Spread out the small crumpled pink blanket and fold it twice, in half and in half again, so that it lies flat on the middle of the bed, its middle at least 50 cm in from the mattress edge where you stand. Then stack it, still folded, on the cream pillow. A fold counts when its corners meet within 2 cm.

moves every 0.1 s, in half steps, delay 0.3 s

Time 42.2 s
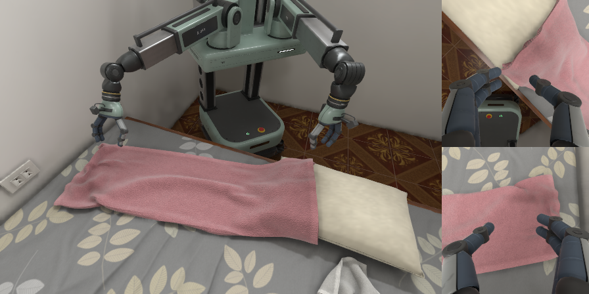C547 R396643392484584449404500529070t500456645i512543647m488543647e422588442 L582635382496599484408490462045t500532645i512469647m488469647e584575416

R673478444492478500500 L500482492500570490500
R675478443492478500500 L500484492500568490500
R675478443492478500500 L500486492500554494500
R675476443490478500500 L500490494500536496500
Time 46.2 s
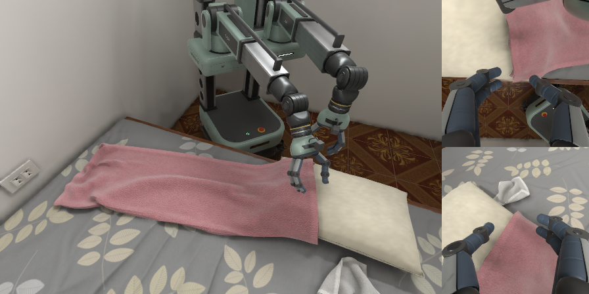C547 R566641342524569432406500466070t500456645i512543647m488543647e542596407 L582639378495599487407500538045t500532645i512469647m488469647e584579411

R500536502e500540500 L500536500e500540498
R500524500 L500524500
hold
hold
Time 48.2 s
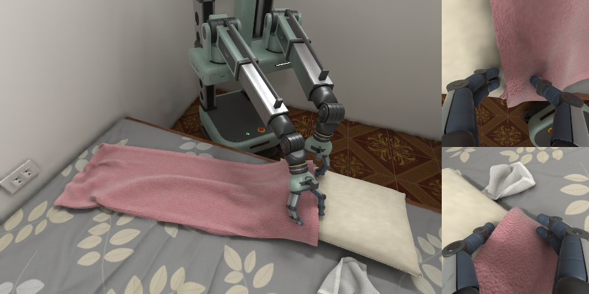C547 R569668330525568431406501466069t500456645i512543647m488543647e545621395 L581667378496599486407502537049t500532644i512466646m488466646e582604411

Rt500505500i500495500 L496520502i500506500
Rt500505500i500495500m500495500 L496520502t500501501
Rt500505500i500495500m500499500 L496520502t500502500i500506500m500505500
Rt500505500i500495500 L496520502i500506500
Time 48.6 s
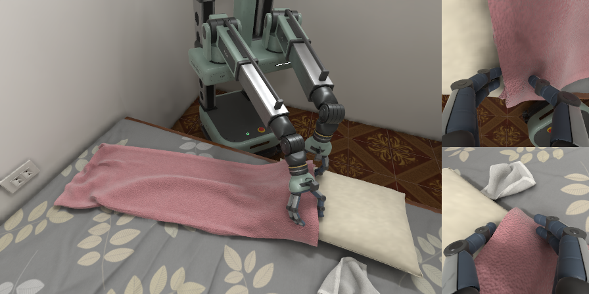C547 R569669330525568432406501466063t500460645i512537647m488542646e545622394 L580667378495599486407501538044t500530645i512472647m488466647e582605411

Rt500505500i500495500 L494520502i500506500m500501500
Rt500505500i500495500m500499500 L494520502i500506500
R500514500t500505500i500495500m500499500 L492518502i500506500m500500501
Ri500495500 L492518502i500506500m500500501
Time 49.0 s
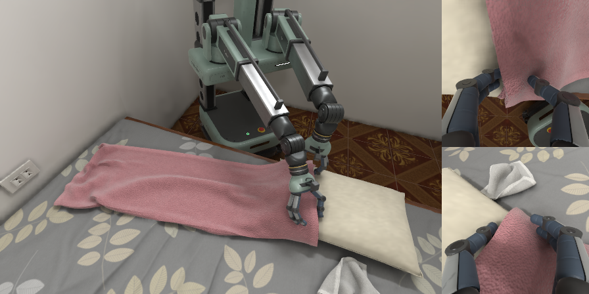C547 R570669330525568432406501466058t500462645i512532647m488543646e545622394 L580667378496599486407501538040t500529645i512478647m488466646e582605411

Rt500505500i500495500m500499500 Li500506500m500500501
Rt500505500i500495500m500499500 L494518502i500506500
Rt500505500i500495500 Li500506500m500500501
Rt500505500i500495500 Li500506499
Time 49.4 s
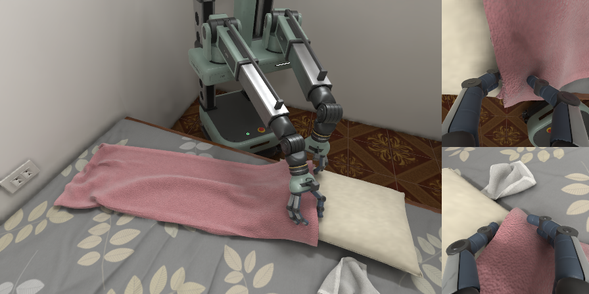C547 R570669330525569432406501466054t500464645i512525647m488544646e546622394 L579667379496599486407501538036t500527644i512485647m488463646e581605412

Ri500495500 Li500506499
Rt500505500i500495500 Li500506499
Rt500505500i500495500 Li500506500m500500501
Ri500495500 Li500505500
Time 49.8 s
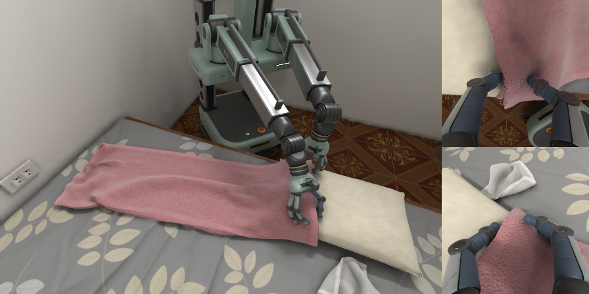C547 R570669330525569432406501466048t500467645i512520647m488544646e546622394 L579667379496599486407501538033t500527644i512491647m488462646e580605412

Rt500505500i500495500 Li500506500
Rt500505500i500495500 Lt500497500i500505497m500504500
Rt500505500i500495500 Lt500486497i500512494m500513499
Rt500505500i500495500 Lt500475492i500519489m500522497
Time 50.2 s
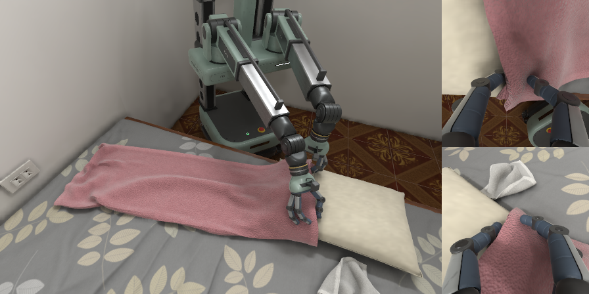C547 R570669330525569432406501466042t500470645i512514647m488544646e546622394 L578667379496599486407501538032t500528644i512495647m488462646e580605412

Rt500505500i500495500 Lt500473490i500519489m500525496
Rt500505500i500495500m500500501 Lt500474490i500520489m500518496
Rt500505500i500495500 Lt500476490i500521489m500511497
Rt500505500i500494500 Lt500476490
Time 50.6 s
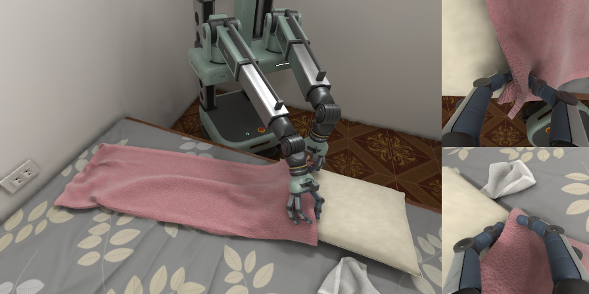C547 R569669330525569432406500466034t500475645i512509647m488543646e546622394 L578668379495599487407500538014t500521643i512500645m488479644e580606412

R500508502t500505500i500494500 L506510498t500476490
R496496502t500505500 L504498498
R492478502t500505500m500499500 L502478496t500476490
R486446505t500505500m500499500 L498446496t500476489m500503499
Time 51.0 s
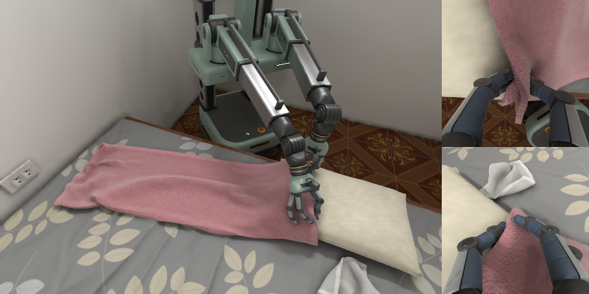C547 R569669330524569431406499466027t500480645i512504647m488545646e546622394 L578668379494599487407499538008t500519643i512500645m488488641e581606412

R480416505502500498500t500506500 L496418496t500476489m500504499
R478400505t500506500 L494402498t500476489
R478406503t500506499 L494406498
R486430503t500507499 L496430498m500505499
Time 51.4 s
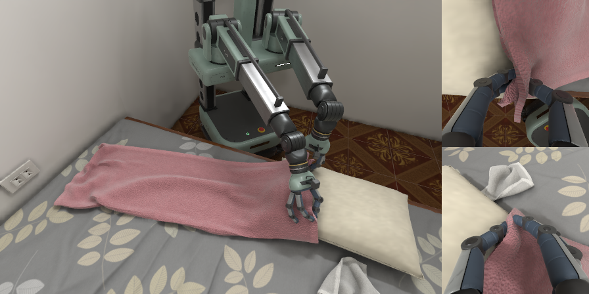C547 R567662330524569432406500466023t500484646i512503648m488545646e544615395 L578661379495599487407500537007t500517643i512499646m488488642e580599412

R492456502t500507499 L498456498t500476488i500523487
Rt500503499i500495498m500499500
Rt500513494i500487494m500490500 Lt500475488m500506498
R500496500t500523487i500479489m500480498
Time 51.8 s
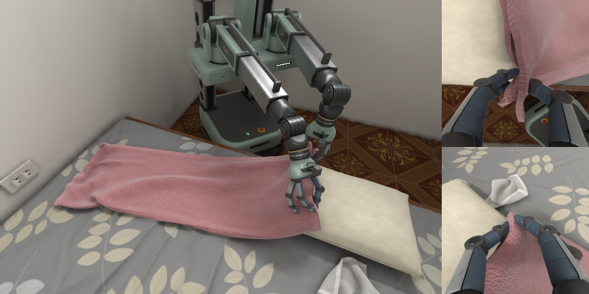C547 R565649331525570433406500466020t500488647i512505649m488545646e541604395 L577648378495599487407500538007t500517644i512498647m488488642e579588411

Rt500529482i500474484m500475496
Rt500528483
Ri500475485m500488497 L500498502
Rt500526485m500494499
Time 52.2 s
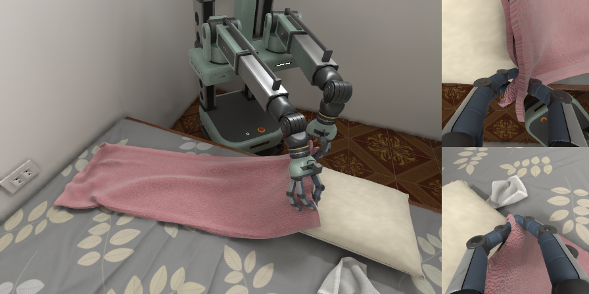C547 R564648331525570433406500466006t500493644i512504648m488529645e541604395 L577647378495599487407500538007t500517644i512498647m488488642e579588411

hold
L500498502
Rt500525484m500496499
hold
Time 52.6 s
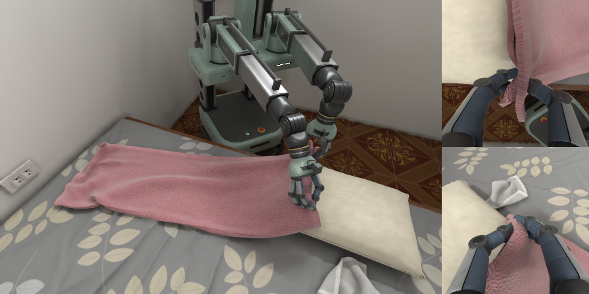C547 R564648331525570432406500466000t500496644i512505648m488519643e541604395 L576647378495599487407500537007t500517644i512498647m488488642e579588411

hold
hold
hold
hold
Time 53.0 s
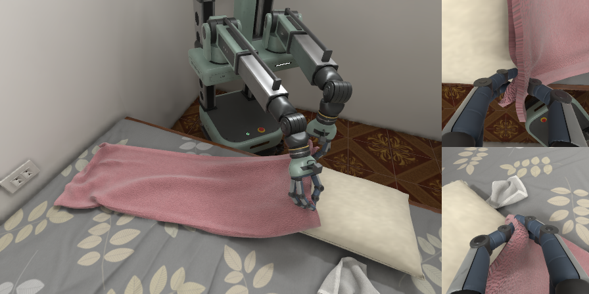C547 R564648331525570432406500466000t500497644i512506648m488519643e541604395 L576647378495599487407500537007t500517644i512498647m488488642e579588411

hold
hold
hold
hold
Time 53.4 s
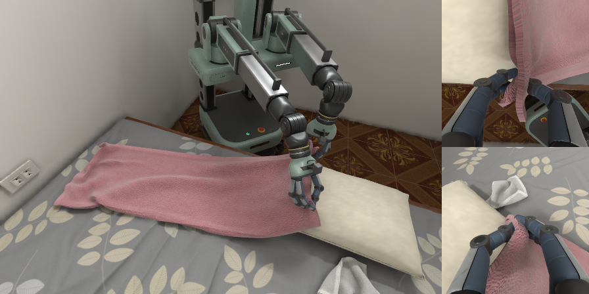C547 R564648331525570432406500466000t500497644i512506648m488519643e541604395 L576647378495599487407500537007t500517644i512498647m488488642e579588411

R500494500 L500494502
R494480498498500498500 L494478498496498502500
R484458495494502496500 L488456495492498502500
R467424490488504491500 L477424489482494505500
R453394484483506487500 L469394485474492509500
R443374481481508485500 L463376484469492512500
R441366479479508485500 L461366482467492512500
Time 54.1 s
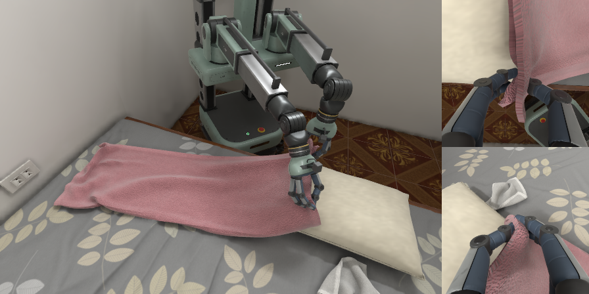C547 R563644330525568431406501466000t500497644i512506648m488519643e539600396 L575643378494599484407500536006t500517644i512498647m488488642e578583413

R441364479477508485500 L461364482467490512500
R441364479477508483500 L461364482467490512500
R441364479479508483500 L461364482467490512500
R443362479479508483500 L461364482465490512500m500506498
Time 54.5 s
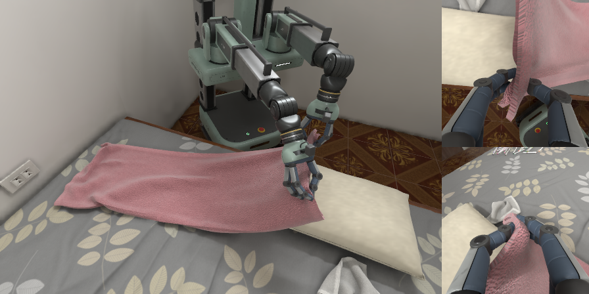C547 R553623326528557423405506470000t500497644i512506648m488519643e529587398 L569622374490594466405501531006t500516644i512497647m488488642e575567420

R447360481477508483500 L463362484464492510500
R453360482477506483500 L465360486464494510500t500476488
R459358482477506483500 L467358488464494510500
R463356482477506483500 L471356487462496510500
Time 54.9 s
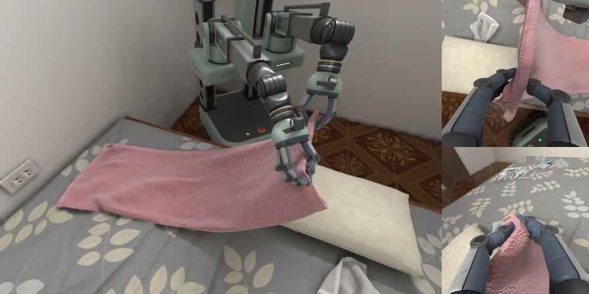C547 R544600322529544415404512474000t500497644i512506648m488519643e520574399 L562599370487584448403500525006t500515644i512497648m488488642e570553427

R465356482477504483500 L471354489462496508500m500507497
R467354482477504481500 L471354489462496508500t500477488i500526485
R467354482477504481500 L471354489462496508500
R467354482477504481500 L473354489462496508500
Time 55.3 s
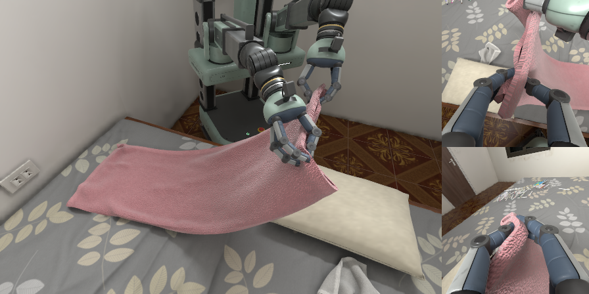C547 R537578319529532410405517475000t500497644i512506648m488519643e515564399 L557578367485573433403500522005t500514644i512496648m488489642e568543432

R467356482477504483500 L474356491462496508500
R467360484477504483500 L474358491462496508500
R471376485479504485500 L476376493466496508500
R475400487483504487500 L482400495472496505500
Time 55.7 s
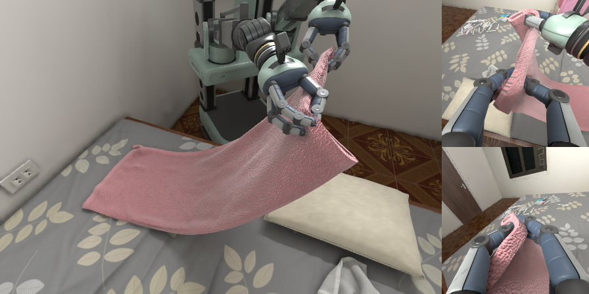C547 R531550316530515406407525475000t500497644i512506648m488519643e509547397 L551550364484553417402500520004t500513643i512495649m488489642e563527438

R486436491490502490500 L490436496482498505500
R494466494 L496464500
hold
R500498498498500500500
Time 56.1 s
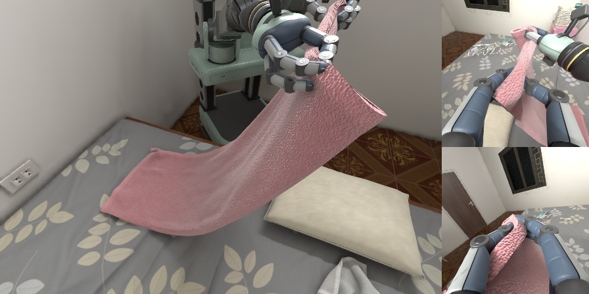C547 R526531314528503404408530474000t500497644i512506648m488518643e507539395 L547531363484538409402500518003t500512643i512495649m488489642e560520440

hold
hold
hold
hold
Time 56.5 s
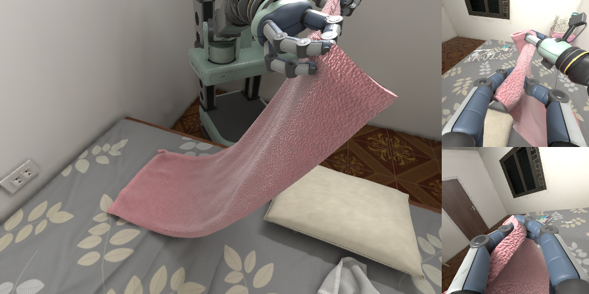C547 R525527313528500404409531474000t500497644i512506648m488518643e506536395 L546527362484535408402500517003t500512643i512495649m488489642e559518440

hold
hold
hold
hold
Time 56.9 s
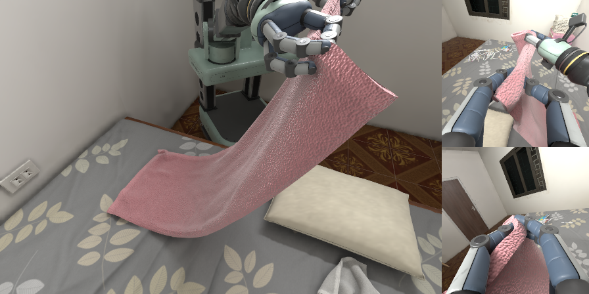C547 R525527313528500404409531474000t500497644i512506648m488518643e506536395 L546527362484535408402500517003t500512643i512495649m488489642e559519440

hold
hold
hold
hold
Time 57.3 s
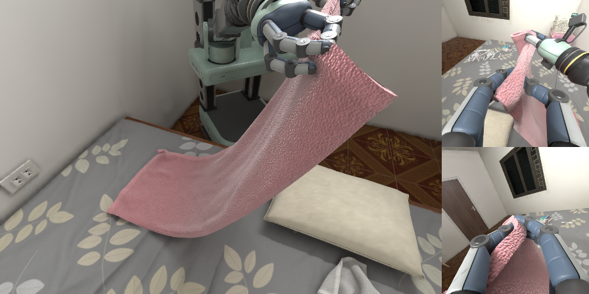C547 R525527313528500404409531474000t500497644i512506648m488518643e506536395 L546527362484535408402500517003t500512643i512495649m488489642e559519440

hold
R500524498502500502500 L502522504502500498500
R496550498506502502500 L498548502506500498500
R492592498510502502500 L494590500514502497500
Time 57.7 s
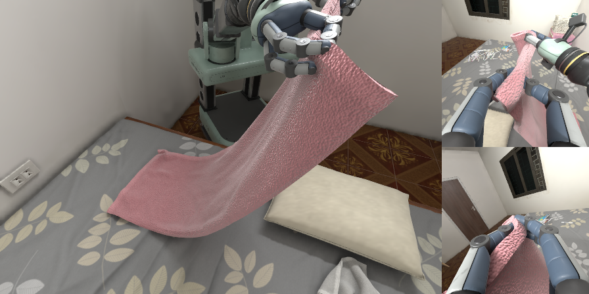C547 R525527313528500404409531474000t500497644i512506648m488518643e506536395 L546527362484535408402500517003t500512643i512495649m488489642e559519440

R488624499516502499500 L490622500522502497500
R486648499518502499500 L490646500526502495500
R486658499520504499500 L488656501528502495500
R484662499520504501500 L488660499528504495500
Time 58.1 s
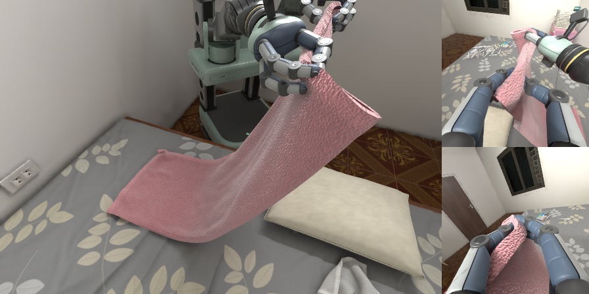C547 R524536313527504404408532476000t500497644i512506648m488518643e506541395 L545536362484539409402500518003t500512643i512495649m488489642e558523439

R482662499520504501500 L484660499528504495500
R474654503522502501500 L476654503528504495500
R460640510524504499500 L462642510526504495500
R431610523526508497500 L433612523520508495500
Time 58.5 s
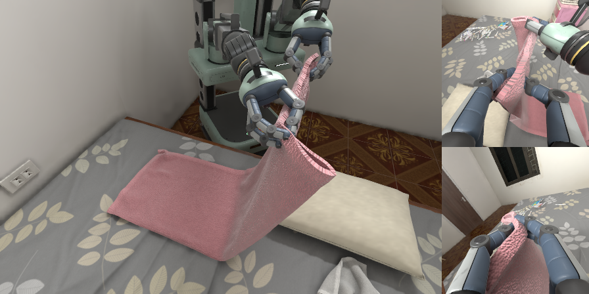C547 R521567313525516404408535482000t500498644i512506648m488518643e504563395 L542566361483555418402500520003t500512643i512495649m488489642e556542435

R402582535530512495500t500524485 L404586537512514497500
R376558546532514492500 L380562546506518498500
R362548551534514492500 L368550550504518500500
R356542553534514492500m500496499 L362544553504518500500m500506498
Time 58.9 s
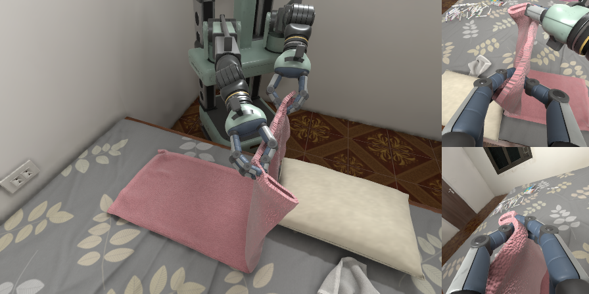C547 R510588316521529407408539491000t500498644i512506648m488519643e497574398 L532588364482565426403500524003t500512643i512495649m488489642e548555433

R356540555534516492500i500472485 L360544553504518500500
R358544553534516492500 L364550551502518500500t500478488
R360552553532514492500 L370556546500518500500
R366566550528512495500 L378566542498518502500
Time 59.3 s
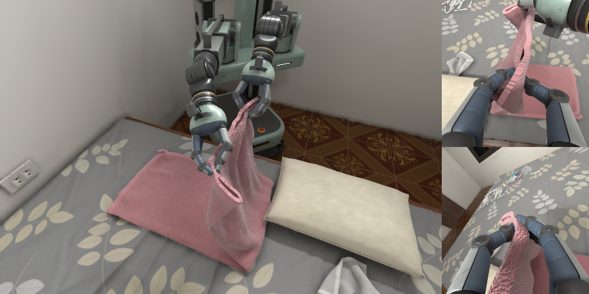C547 R486597325515546412410543507000t500499644i512507648m488519643e480573403 L508597373475566429406500534003t500513643i512495649m488490642e532562439

R372578548524510497500 L386576536494516504500
R378586548522508497500t500524485 L391584531492516506500
R378588546522508497500 L393588529492516506500
R380590546522508497500t500524484 L395590529492514504500
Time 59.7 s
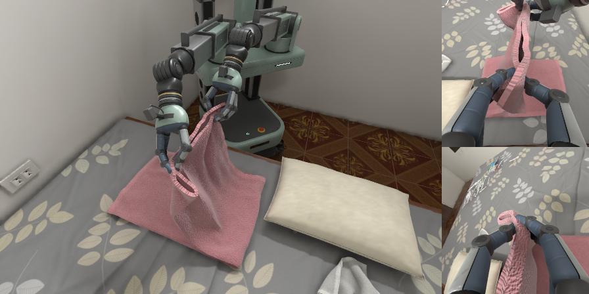C547 R465606332511558419413544519000t500499644i512507648m488519643e467574405 L489606380468566432409500542003t500513643i512495649m488490642e521568443

R380592546520508497500m500495498 L395590527492514504500
R384592544520508497500 L401590525490514504500
R392592541520508497500 L409586522492514506500
R408594536516506497500 L429580515492512506500
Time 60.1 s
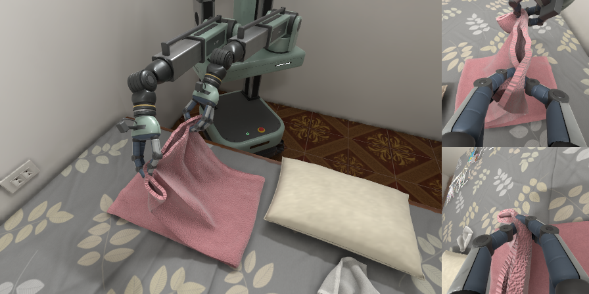C547 R441625341509568427415543530000t500499644i512507649m488519644e446584409 L468624385460561432414500550003t500513643i512495649m488490642e505587448

R421594530512504497500 L446574509494508504500
R435594525510502500500 L462568502494506504500
R441596523510500500500 L470566499494504504500
R445596521508500500500 L474564497494504504500
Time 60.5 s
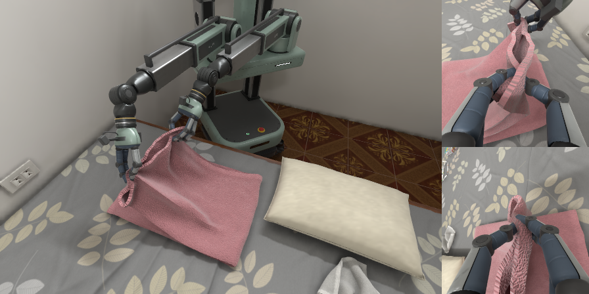C547 R424642348508575434417542537000t500499644i512507649m488519643e432595410 L454638388454557432417500556003t500513643i512495649m488490642e497602450

R447596521508500500500 L476564497494504504500
R447596521508500500500 L476564495496504504500
R447594521508500500500 L476562495496504504500
R455582518508500500500 L478554497496504502500
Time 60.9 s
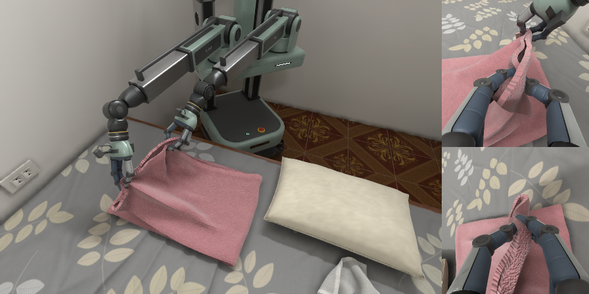C547 R414659352508578438417540539000t500499644i512507649m488519643e423608411 L448650387451553431419500558003t500513643i512495649m488490642e493613449

R463564514 L484542497496504502500
R478538509504500502500 L490524498
R488518505
hold
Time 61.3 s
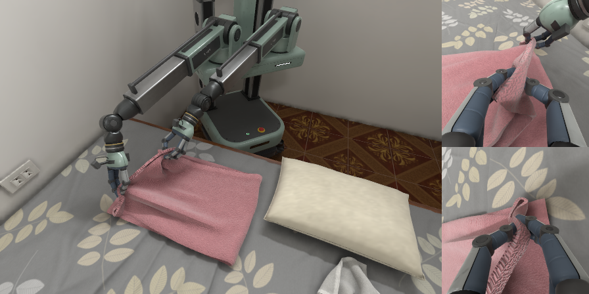C547 R407673355509580441417539540000t500499644i512507649m488519643e416618411 L445659387449551431420500560003t500513643i512495649m488490642e491621448

hold
hold
hold
R496504502 L498500498
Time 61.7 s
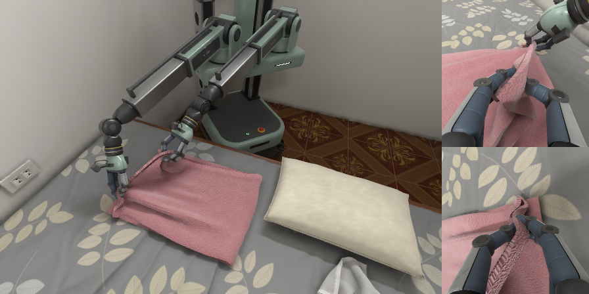C547 R405677355508581442417538541000t500499644i512507649m488519643e414622411 L444661386448551431420500560003t500513643i512495649m488490642e490625448

R492512506 L494504494
R488524511 L488510491
R487528515 L485510489
R489524513 L488508493
R494514508t500523484 L492504494
Rt500514491i500481490m500497500
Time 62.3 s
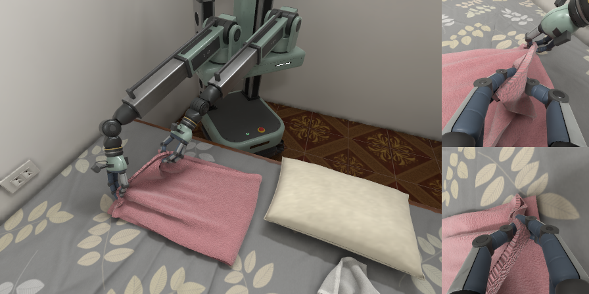C547 R404679356508581442417538541000t500499644i512507649m488519643e413624412 L442662385448551431420500560003t500513643i512495649m488490642e489626447

R500500502t500494499i500499496m500500502
Rt500480501i500512497m500502503
R500498500t500478502i500514498
Rt500479502i500514499
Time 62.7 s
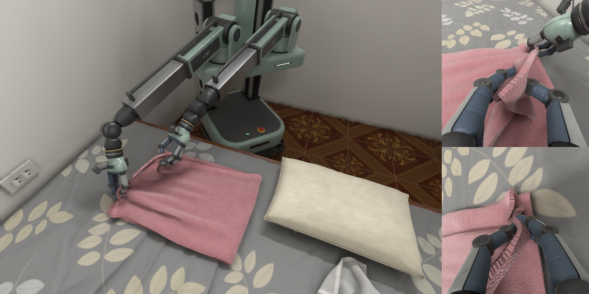C547 R402682358508581442417538541000t500499644i512508649m488519644e412627413 L441664384448551431420500560003t500513643i512495649m488490642e487627445

Rt500491501i500507500
Rt500499500i500502500
hold
Ri500499500
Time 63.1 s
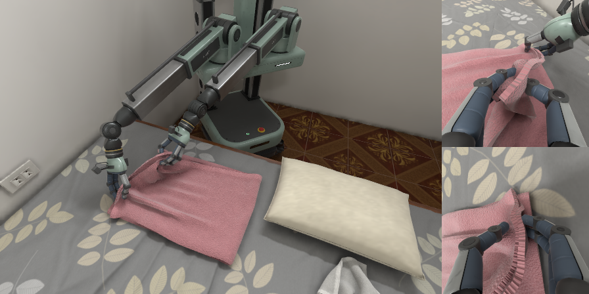C547 R402683358508581442417538541024t500479645i512519646m488521646e412627413 L441664384448551431420500560003t500512643i512495649m488490642e487627445

R500494500
R500486502
R500472504
R500456504
R498448506
